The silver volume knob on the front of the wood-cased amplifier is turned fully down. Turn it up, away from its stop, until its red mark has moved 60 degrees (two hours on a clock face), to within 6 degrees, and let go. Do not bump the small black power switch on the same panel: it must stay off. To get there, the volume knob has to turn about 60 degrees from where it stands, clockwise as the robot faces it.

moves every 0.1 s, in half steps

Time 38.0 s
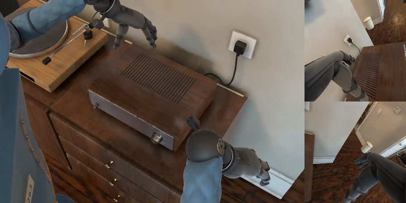C552 R547685336500600500598500520096t517487622i529606624m506607625r482607621e503647253 L482677441500600500402500480096t517513622i529394623m506393625r482393621e389664435

R498498497 L498498497r500501500
L507504488503500498500t500497501i500501501m500501500r500502500
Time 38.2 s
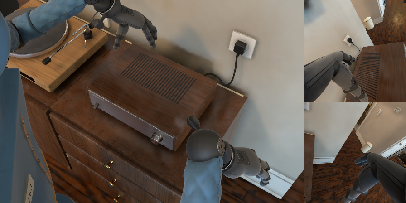C552 R547685336500600500598500520096t517487622i529606624m506607625r482607621e503647253 L482677441500600500402500480096t517513622i529394623m506393625r482393621e389664435

L518512477508502497500t500493502i500504501m500502500r500504500
L533522458516504495500t500499500i500501500m500501500
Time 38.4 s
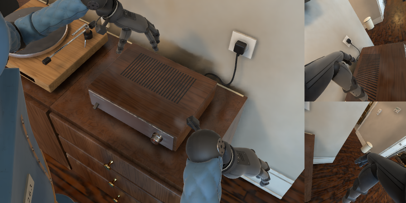C552 R547685336500600500598500520096t517487622i529606624m506607625r482607621e503647253 L486679438501600504402502481096t517509623i529397624m506394625r482396621e390665435

L543532442522506490500t500490503i500506502m500505501r500505500
L547536425526506488500t500498500i500503500m500503500r500502500
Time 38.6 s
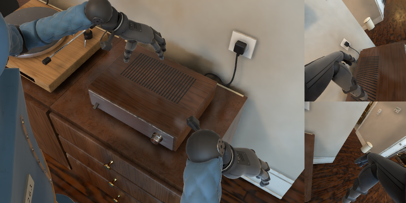C552 R547685336500600500598500520096t517487622i529606624m506607625r482607621e503647253 L490682434504599511402506483096t517508623i529397624m506395625r482398621e393667433

L545536414529506489500i500504501m500505500r500503500
R499498498 L539528409530508488500t500499499i500503499m500504499r500504500
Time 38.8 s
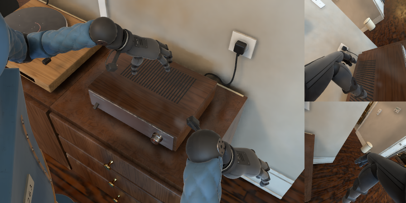C552 R547685336500600500598500520096t517487622i529606624m506607625r482607621e503647253 L496687423509597524402513487089t517505624i528401625m506399625r483400621e397671430

L531520404530508488500t500498500i500503500m500504500r500504500
L520516404532508487500t500495500i500504500m500505500r500505500
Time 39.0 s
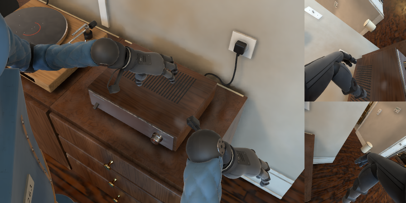C552 R547685336500600500598500520096t517487622i529606624m506607625r482607621e503647253 L500689413514593535402518492085t517503624i528403625m506401624r483403621e401676424

L511512405532508487500t500498500i500501500m500501500r500505500
L501514409532508487500t500487501i500507501m500503500r500505500
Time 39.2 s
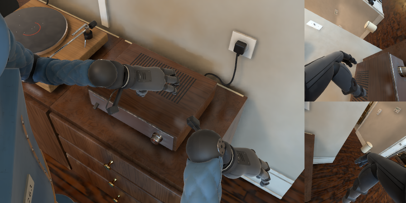C552 R547685336500600500598500520096t517487622i529606624m506607625r482607621e503647253 L501691403520587545403524497081t517501624i528405625m506403625r483406621e403680418

L494516412532508487500t500498500i500502500m500503500r500502500
L486518414532508487500t500496500i500504500m500505500r500505500
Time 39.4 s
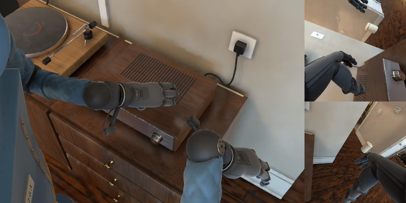C552 R547685336500600500598500520096t517487622i529606624m506607625r482607621e503647253 L500693394526580555404529503073t517496624i528408625m506405625r483407621e403684411

L482520419532508487500t500499499i500502499m500505500r500505500
L478526424530508488500t500497500i500503500m500505500r500505500
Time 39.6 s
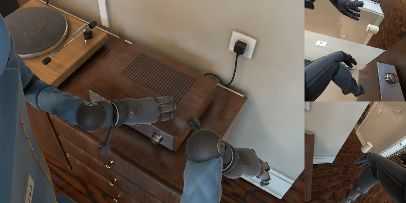C552 R547685336500600500598500520096t517487622i529606624m506607625r482607621e503647253 L498695385531571563406532510070t517495624i528410625m506408625r484411621e401686405

L474530429530508488500t500496500i500504500m500505500r500505500
L471538436532508487500t500496500i500505500m500505500r500504500
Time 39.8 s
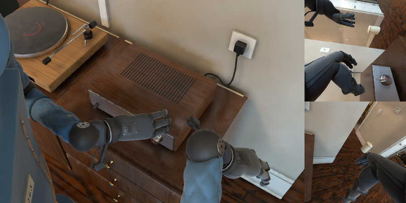C552 R547685336500600500598500520096t517487622i529606624m506607625r482607621e503647253 L496698378536562570408535516065t517493624i527412625m506411625r484414621e398688400

L470548446532508487500m500505500
L469558456532508487500t499500500i500500499m500501500e491502489
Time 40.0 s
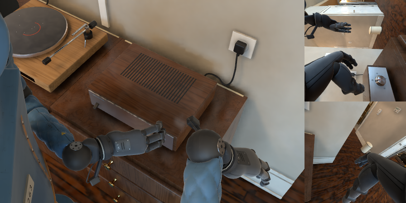C552 R547685336500600500598500520096t517487622i529606624m506607625r482607621e503647253 L494702374540554574410537522061t517491624i527414625m506414625r484415621e395688397

L469566463532508487500t500491500i500505500m500503500r500501500e498502494
L474564474527506490500t500499500i500502500e502502492
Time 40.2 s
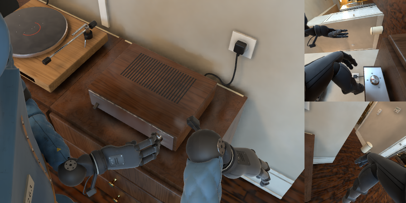C552 R547685336500600500598500520096t517487622i529606624m506607625r482607621e503647253 L490711369546540580413538531056t517488624i527416624m506415625r484416621e395689396

L478554483520504494500t500493500i500505501m500503500
L485536491511504495500t500503500i500499500m500501500
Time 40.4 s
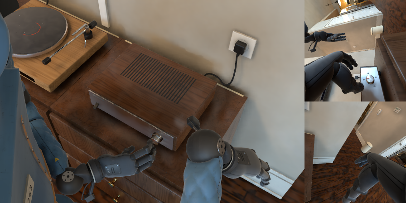C552 R547685336500600500598500520096t517487622i529606624m506607625r482607621e503647253 L488716368548533581414538534053t517487624i527418625m506417625r484416621e394689395

Li500499500
hold
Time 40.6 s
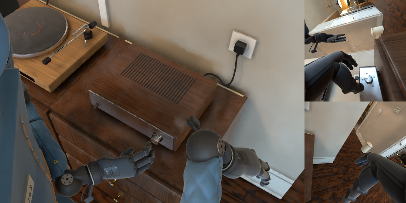C552 R547685336500600500598500520096t517487622i529606624m506607625r482607621e503647253 L487717368548533581415539535056t517489624i527417625m506417625r484416621e394689395

hold
hold
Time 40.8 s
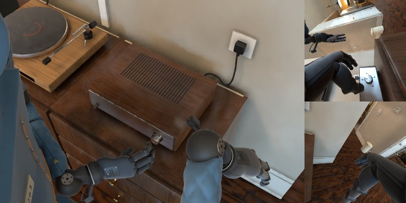C552 R547685336500600500598500520096t517487622i529606624m506607625r482607621e503647253 L487717368548533581415539535057t517490624i527416625m506417625r484416621e394689395

hold
hold
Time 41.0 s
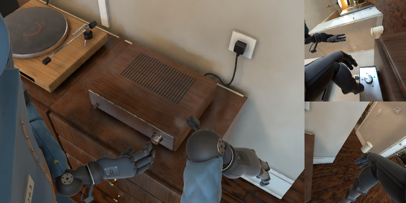C552 R547685336500600500598500520096t517487622i529606624m506607625r482607621e503647253 L487717368548533581415539535057t517490624i527416625m506417625r484416621e394689395

hold
hold
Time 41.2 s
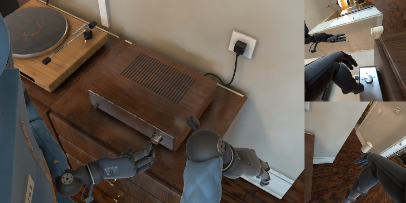C552 R547685336500600500598500520096t517487622i529606624m506607625r482607621e503647253 L487717368548533581415538535057t517490624i527416625m506417625r484416621e394689395

L505512508512502497500
L513528517522504493500
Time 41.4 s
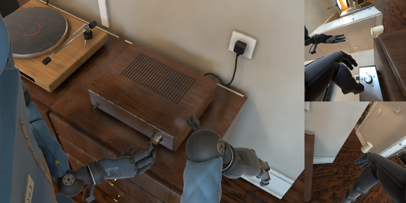C552 R547685336500600500598500520096t517487622i529606624m506607625r482607621e503647253 L489719369550527582416538538057t517490624i527416625m506417625r484416621e395689395

L521534529527504490500
L526532538527506487500
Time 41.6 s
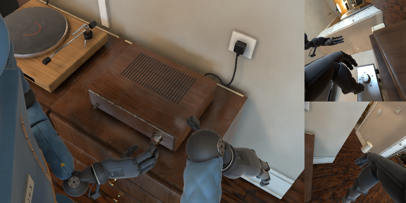C552 R547685336500600500598500520096t517487622i529606624m506607625r482607621e503647253 L490722372551519584417537542057t517490624i527416625m506417625r484416621e398689396

L527526539526506488500
L525516536523506492500r500502500
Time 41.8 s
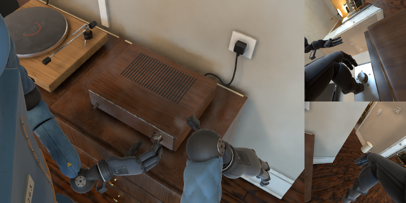C552 R547685336500600500598500520096t517487622i529606624m506607625r482607621e503647253 L494725377554506584421536549057t517490624i527416625m506417625r484416621e402689398

L521508529516504495500t500496500i500502500m500501500
L517502523510502496500t500498500m500502500r500502500
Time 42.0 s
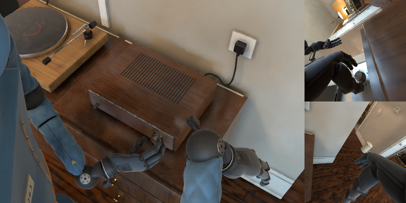C552 R547685336500600500598500520096t517487622i529606624m506607625r482607621e503647253 L496725380555502583422535552056t517489624i527417625m506417625r484418621e404689399

L511498514t500496500i500505500m500505500r500504500
L506498510t500489499i500506500
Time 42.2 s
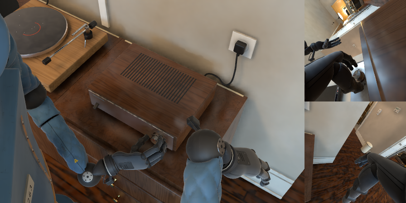C552 R547685336500600500598500520096t517487622i529606624m506607625r482607621e503647253 L498725382556499583422534552050t517487624i527420625m506420625r484420621e405688400

Lt500499500i500502500m500502500r500502500
Lt500494499i500504499m500503499r500501500
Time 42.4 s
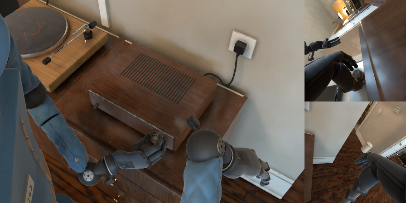C552 R547685336500600500598500520096t517487622i529606624m506607625r482607621e503647253 L498725383556500583422534552044t517482624i526422625m506421625r485421621e405688400

Lt500499500i500503500m500503500r500503500
Lt500493500i499508500m500508500r501508500
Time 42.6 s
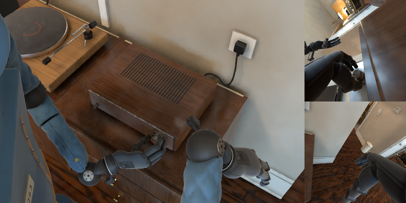C552 R547685336500600500598500520096t517487622i529606624m506607625r482607621e503647253 L498725383556500583422534552040t517481623i526424624m506424624r485422621e405688400

Lt500490500i499511500m500511500r501512500
Lt500490500i499511500m500512500r501512500
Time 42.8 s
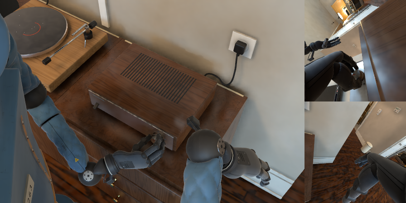C552 R547685336500600500598500520096t517487622i529606624m506607625r482607621e503647253 L498726383556500583422534552029t517476624i525432625m506431624r485430621e405688400

Lt501493498i500503499m500501499r500505500
Lt502480494i499508497m500501498
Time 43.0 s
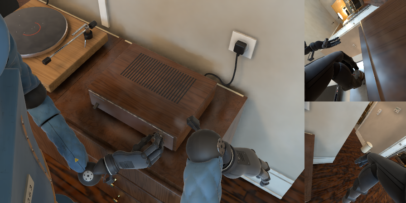C552 R547685336500600500598500520096t517487622i529606624m506607625r482607621e503647253 L498726383556500583422534552026t517475624i525432624m506433624r486434621e405688400

Lt504467486i499516494m500503497
Lt504464485i499518494m500506498r500499500
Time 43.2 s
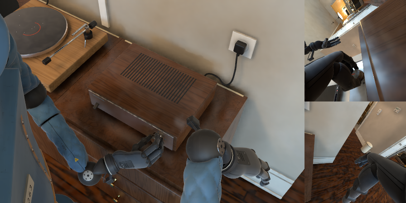C552 R547685336500600500598500520096t517487622i529606624m506607625r482607621e503647253 L498726383555500583422534552023t516472622i525433624m506435622r486433621e405688400

L500496496501500502500t505463484i498522492m500508498r500501500
L501496494508500512500i498523492m500508498r500504500
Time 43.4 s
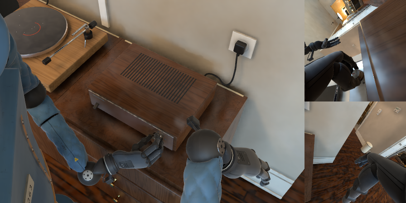C552 R547685336500600500598500520096t517487622i529606624m506607625r482607621e503647253 L498726383555500583421532552022t515472622i525433624m506435623r486434621e405688401

L502494496517500523500t507464484m500509497
L501494497524500534500t508464485m500508498
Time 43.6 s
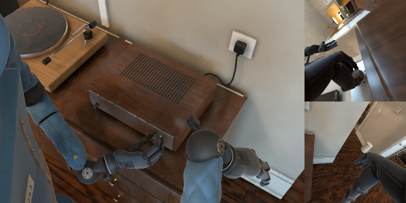C552 R547685336500600500598500520096t517487622i529606624m506607625r482607621e503647253 L498726383555500583418520554022t515472623i525433624m506435623r486437621e404688402

L501496497531500544500t507466486i498521493
L501496497535500551500t507468487i498520493m500507498e492494514
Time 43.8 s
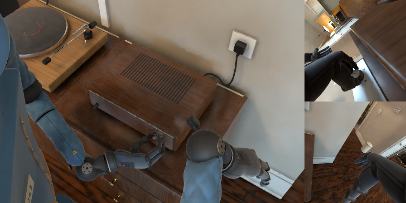C552 R547685336500600500598500520096t517487622i529606624m506607625r482607621e503647253 L498726383555500583417498555022t515472623i525433624m506435623r486437621e402687403

L500496496537500555500t506470488i498519494e498496508
L500496496537500555500t506472490i499518494m500506498
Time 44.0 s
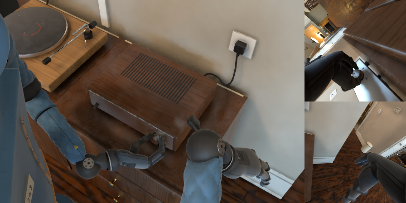C552 R547685336500600500598500520096t517487622i529606624m506607625r482607621e503647253 L498726383555500583420473553022t516472623i525433624m506435623r486437621e401687404

L500498496534500550500t506473491i499517495
L501498497529502541500t505475491m500505498
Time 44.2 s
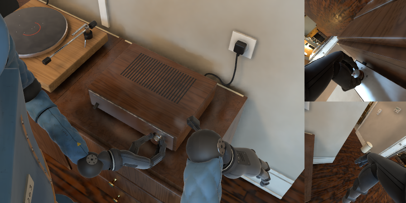C552 R547685336500600500598500520096t517487622i529606624m506607625r482607621e503647253 L498725383556500583427453549022t516472623i525432624m506435623r486437621e401687403

L499498498523500535500t505475492i499516495
L499498498516500525500t504476492
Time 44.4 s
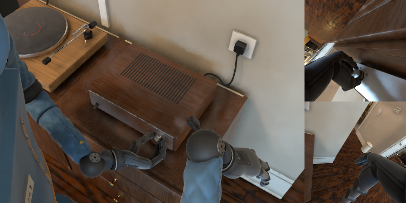C552 R547685336500600500598500520096t517487622i529606624m506607625r482607621e503647253 L498725383556500583433441545022t517472623i525432625m506435623r486437621e402687402

L499498498511500517500
Lt504477492
